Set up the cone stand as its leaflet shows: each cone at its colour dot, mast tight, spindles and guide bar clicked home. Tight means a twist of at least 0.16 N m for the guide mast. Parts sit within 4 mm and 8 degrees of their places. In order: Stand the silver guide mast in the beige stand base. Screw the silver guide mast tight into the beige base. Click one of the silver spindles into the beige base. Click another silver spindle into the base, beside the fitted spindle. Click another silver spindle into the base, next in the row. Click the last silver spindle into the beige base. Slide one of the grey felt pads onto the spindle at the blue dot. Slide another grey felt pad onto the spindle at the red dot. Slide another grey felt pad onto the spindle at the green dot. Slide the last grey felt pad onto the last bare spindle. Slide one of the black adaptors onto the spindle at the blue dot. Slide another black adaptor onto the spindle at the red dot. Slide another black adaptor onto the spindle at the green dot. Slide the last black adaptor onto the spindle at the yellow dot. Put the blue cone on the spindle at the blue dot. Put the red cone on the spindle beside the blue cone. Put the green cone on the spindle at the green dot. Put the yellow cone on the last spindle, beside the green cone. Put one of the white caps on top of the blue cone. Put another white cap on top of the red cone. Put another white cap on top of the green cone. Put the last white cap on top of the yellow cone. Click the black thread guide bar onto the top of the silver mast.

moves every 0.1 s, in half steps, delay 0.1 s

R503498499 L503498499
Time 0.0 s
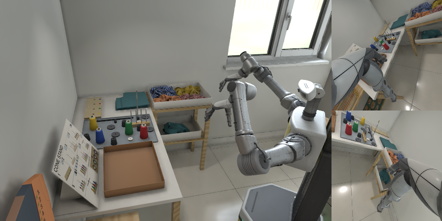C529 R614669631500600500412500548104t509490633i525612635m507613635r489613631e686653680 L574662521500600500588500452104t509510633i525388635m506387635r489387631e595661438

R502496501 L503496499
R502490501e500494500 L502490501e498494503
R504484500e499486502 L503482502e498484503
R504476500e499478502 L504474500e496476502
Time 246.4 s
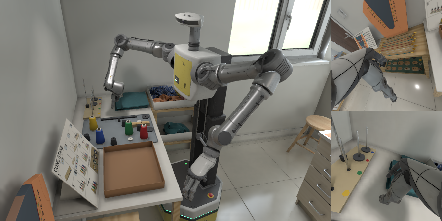C529 R397717666472596497493501600041t512511634i516590636m507547580r489543571e421601688 L535682425500600500566500575104t509510633i525388635m506387635r489387631e604568467

R584500432499512494500
R583500434499512494500
R583498434500510493500e480530433
R583500434500510493500
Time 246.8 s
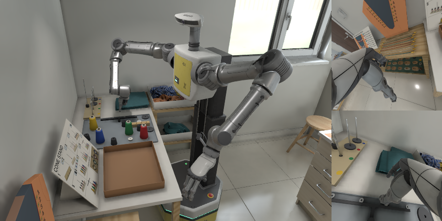C529 R418717649476597499503502600041t512511634i516590636m507547580r489543571e417607678 L535682425500600500566500575104t509510633i525388635m506387635r489387631e604568467

R583500434499512494500
R583498434500512493500
R585498435500510493500
R585500435499510494500
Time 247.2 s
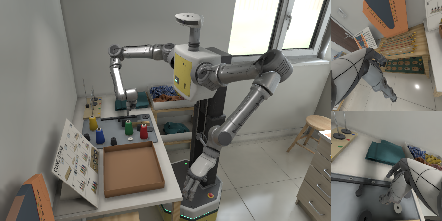C529 R436716634480598501512501599041t512511634i516590636m507547580r489543571e414615663 L535682425500600500566500575104t509510633i525388635m506387635r489387631e605568468

R583500434499512494500
R583500434498512492500e505542423
R582498436498510492500
R582498436499510494500
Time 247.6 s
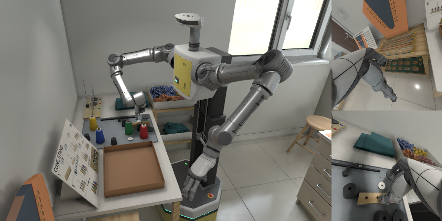C529 R454716620484599502520501598041t512511634i516590636m507547580r489543571e414625647 L535682425500600500566500575104t509510633i525388635m506387635r489387631e605568468

R581500438499512494500
R575500443497510493500
R558506456499508494500
R535520475
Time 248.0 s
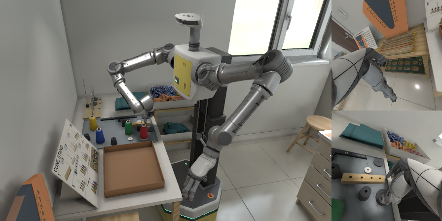C529 R472716606488599503528500596041t512511634i516590636m507547580r489543571e418635630 L535682425500600500566500575104t509510633i525388635m506387635r489387631e605568468

R515524488498502496500
hold
hold
hold
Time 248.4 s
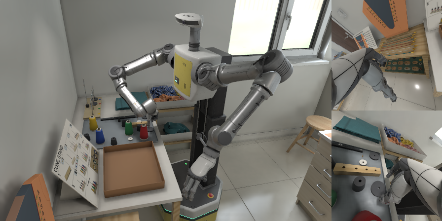C529 R477719602490599503530500595041t512511634i516590636m507547580r489543571e421639627 L535682425500600500566500575104t509510633i525388635m506387635r489387631e605568468

hold
hold
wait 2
R500500504
hold
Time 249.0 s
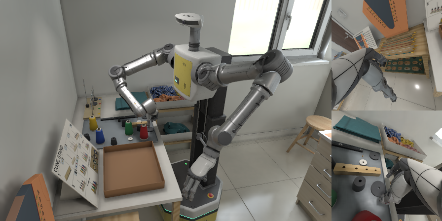C529 R476719602491600503530500595041t512511634i516590636m507547580r489543571e421639627 L535682425500600500566500575104t509510633i525388635m506387635r489387631e605568468

hold
hold
R495524504i500498500
R490550508501500503500t500502500
R493552507
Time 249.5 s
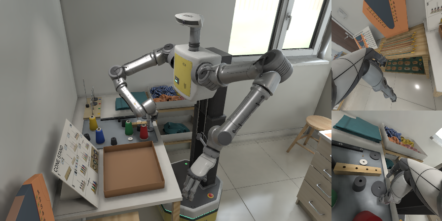C529 R476722602491600503530500595041t512511634i516590636m507547580r489543571e421640627 L535682425500600500566500575104t509510633i525388635m506387635r489387631e605568468

R495540504
R498522503i501497500
Rt500502500i501495500m500500497r500500497
Rt500500499i500500499m500501500r501500500
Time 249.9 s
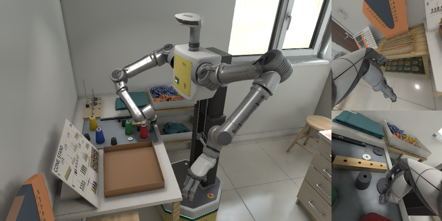C529 R474730603490599503530500595039t512513634i516588636m507547580r489543571e422645628 L535682425500600500566500575104t509510633i525388635m506387635r489387631e605568468

Rt500501500i500498500
Rt500505500i500494500m500500499r500500499
Rt500510499i500489499m500500496r499500497
Rt501514499i501485498
Rt500514498i501487498m500500497r500500497
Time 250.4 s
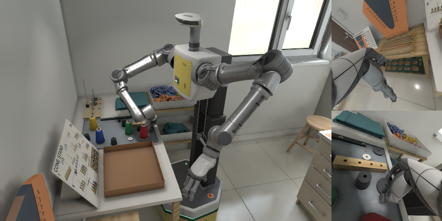C529 R474730603489599503530500595034t513515634i516582635m507547578r489544569e422645628 L535682425500600500566500575104t509510633i525388635m506387635r489387631e605568468

Rt500513499m500500497r500500497
Rt500511499i501491499m500500497
Rt500507499i501493499m500500497r500501497
R501496503t500505500i501496500m500500497r500501497
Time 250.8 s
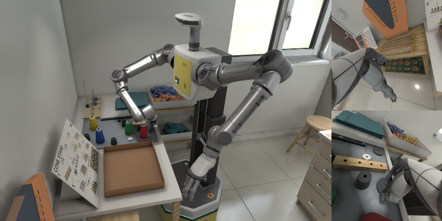C529 R474730603489599503530500595032t513516634i516581635m507548574r489544566e422645628 L535682425500600500566500575104t509510633i525388635m506387635r489387631e605568468

R501476503t499504500i500496500
R499452502t500504500r500501499
R491430506t500504500m500500501r500501501
R479420515t500504499
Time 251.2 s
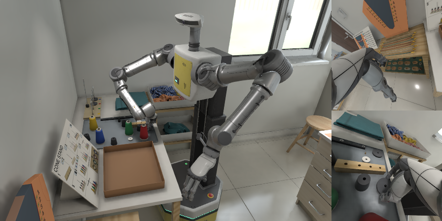C529 R474727603489599503530500596033t513516634i517582635m507548571r489545563e421642628 L535682425500600500566500575104t509510633i525388635m506387635r489387631e605568468

R450436530501498498500t500504499i501497499
R424460547501494498500t500504499m500500501r500499501
R411472553500494500500
R411474553500494500500t500504500m500500501
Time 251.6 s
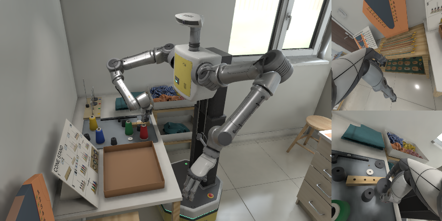C529 R464712609490599503528500596033t513516634i517582635m507548572r489545564e415628639 L535682425500600500566500575104t509510633i525388635m506387635r489387631e605568468

R411472553502494501500t500504500r500500501
R412470551502494501500t500504500
R412470551501494503500t500504500
R411472553501494503500
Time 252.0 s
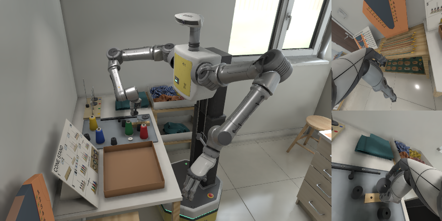C529 R444706620491600502523500597033t513516634i517582635m507548573r489545565e413615657 L535682425500600500566500575104t509510633i525388635m506387635r489387631e605568468

R412474554502494501500e510446560
R413474552502496501500
R412472551501494503500
R411472553499494502500
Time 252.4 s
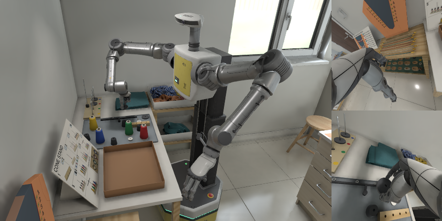C529 R426701630490600502520500598033t513516634i517582635m507548573r489545565e415604671 L535682425500600500566500575104t509510633i525388635m506387635r489387631e605568468

R411472553499494502500
R412472551501494503500
R412472551502494501500
R412472551502494501500
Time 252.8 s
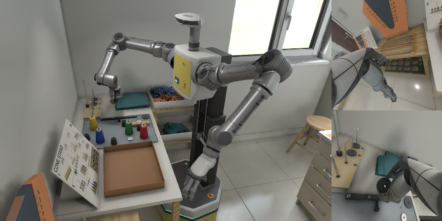C529 R404694642490600501515500599033t513516634i517582635m507548573r489545565e419596683 L535682425500600500566500575104t509510633i525388635m506387635r489387631e605568468

R411472553501494503500
R411472553501494503500
R412472551501494503500e506484509
R413472549501494503500e502490501
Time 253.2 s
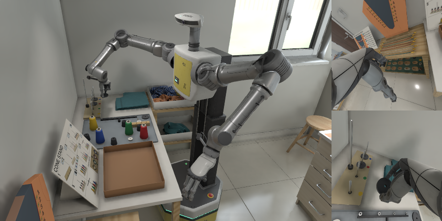C529 R386688652490600501511500599033t513516634i517582635m507548573r489545565e422593688 L535682425500600500566500575104t509510633i525388635m506387635r489387631e605568468

R412472551501494503500e499494497
R413478549
R424502542501496503500
R438528535501494503500
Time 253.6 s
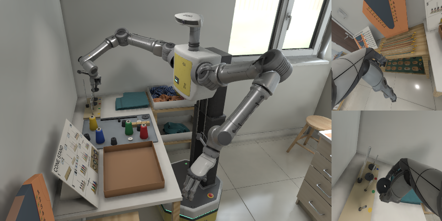C529 R364682664491600501507500600033t513516634i517582635m507548573r489545565e423591689 L535682425500600500566500575104t509510633i525388635m506387635r489387631e605568467

R464540520
R489540507
R500524500
hold
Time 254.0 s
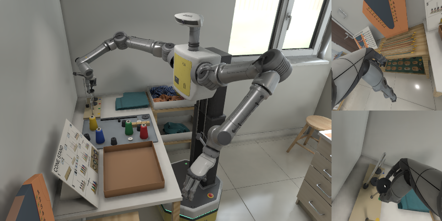C529 R355688669490600501504500600033t513516634i517582635m507548573r489545565e421597686 L534682425500600500566500575104t509510633i525388635m506387635r489387631e605568468

R503500499499500502500
hold
hold
hold
